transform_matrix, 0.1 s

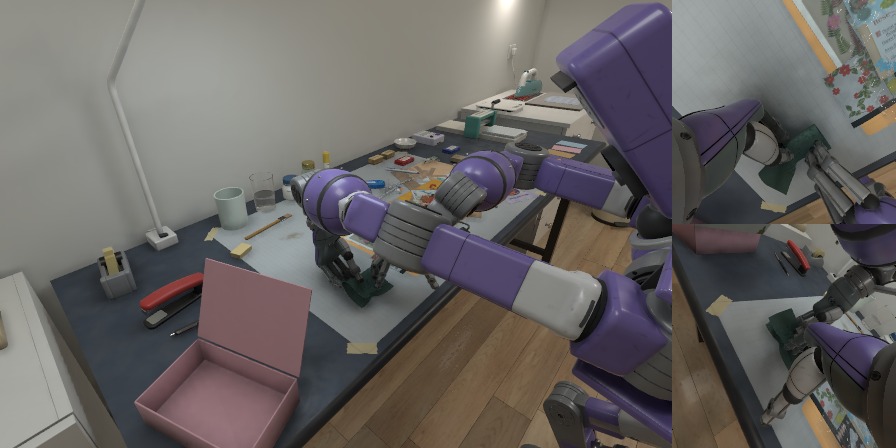R 496 145 32, -9 -5 -99, 84 53 -11, 96, tips 15 -12 123, 21 106 124, 4 106 125, -13 107 122. L 586 200 26, -86 0 -50, -50 0 86, 0, tips 15 -39 125, 21 -55 126, 5 -53 125, -13 -49 122. Camera 176 649 526, 62 -60 -51, -71 -71 -4
right matrix: -0.533 0.841 -0.091 0.496 0.846 0.531 -0.053 0.145 0.003 -0.106 -0.994 0.032; gripper: 0.096; thumb: 0.015 -0.012 0.123; index: 0.021 0.106 0.124; middle: 0.004 0.106 0.125; ring: -0.013 0.107 0.122
left matrix: -0.003 -0.505 -0.863 0.586 -1.000 -0.001 0.004 0.200 -0.003 0.863 -0.505 0.026; gripper: 0.000; thumb: 0.015 -0.039 0.125; index: 0.021 -0.055 0.126; middle: 0.005 -0.053 0.125; ring: -0.013 -0.049 0.122

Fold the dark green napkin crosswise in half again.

right matrix: -0.531 0.843 -0.091 0.494 0.847 0.528 -0.055 0.143 0.002 -0.106 -0.994 0.022
left matrix: -0.003 -0.502 -0.865 0.586 -1.000 -0.001 0.004 0.200 -0.003 0.865 -0.502 0.026; thumb: 0.015 -0.041 0.124; index: 0.021 -0.054 0.125; middle: 0.005 -0.054 0.124
